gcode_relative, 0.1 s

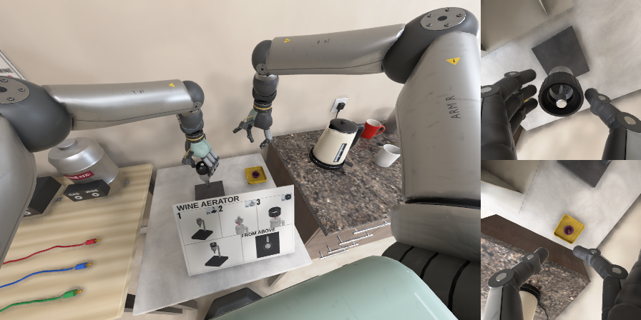R 601 -235 328, 4 3 -100, 86 50 4, 33, tips 0 -26 144, 23 103 129, 0 25 146, -23 103 129. L 599 -4 253, 0 0 -100, 57 82 0, 66, tips 0 43 145, 23 -41 146, 0 -41 146, -23 -40 146. Base. Camera 135 -25 734, 68 -20 -71, -29 -96 0

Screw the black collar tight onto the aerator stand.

T1 G91 G1 X0.0 Y0.0 Z0.0 A0.0 B0.0 C0.0 S33.7
T2 G91 G1 X-0.3 Y-0.2 Z-0.9 A0.0 B0.0 C11.9 S66.3
